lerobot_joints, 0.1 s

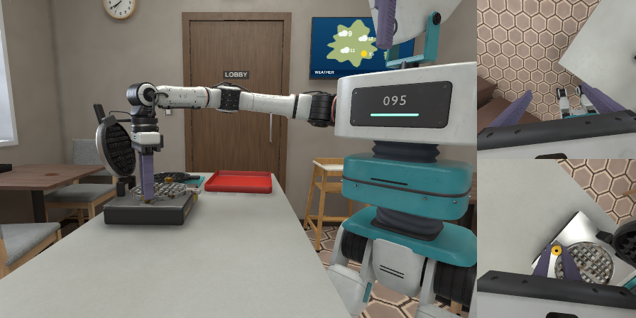R joints 102 54 -106 62 -80 88 -162, 547 -458 88, 0 1 -100, -18 -98 -1, 25. L joints 130 21 -95 62 -60 115 -134, 475 157 387, 0 0 -100, 0 -100 0, 128. Torso joints 333. Base. Camera 829 217 290, -67 -73 -15, -74 67 1
{"right_j1.pos": 102.4, "right_j2.pos": 53.5, "right_j3.pos": -106.3, "right_j4.pos": 62.2, "right_j5.pos": -80.3, "right_j6.pos": 87.7, "right_j7.pos": -162.0, "right_grip.pos": 20, "left_j1.pos": 130.4, "left_j2.pos": 21.4, "left_j3.pos": -95.2, "left_j4.pos": 62.0, "left_j5.pos": -59.9, "left_j6.pos": 115.5, "left_j7.pos": -134.2, "left_grip.pos": 100, "t1.pos": 332.5, "forward.pos": 0.0, "left.pos": 0.0, "turn_left.pos": 0.0}

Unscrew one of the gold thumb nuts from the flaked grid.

{"right_j1.pos": 102.4, "right_j2.pos": 53.5, "right_j3.pos": -106.4, "right_j4.pos": 62.3, "right_j5.pos": -80.2, "right_j6.pos": 87.7, "right_j7.pos": -161.9, "right_grip.pos": 30, "left_j1.pos": 130.4, "left_j2.pos": 21.4, "left_j3.pos": -95.2, "left_j4.pos": 61.9, "left_j5.pos": -59.9, "left_j6.pos": 115.5, "left_j7.pos": -134.2, "left_grip.pos": 100, "t1.pos": 332.5, "forward.pos": 0.0, "left.pos": 0.0, "turn_left.pos": 0.0}
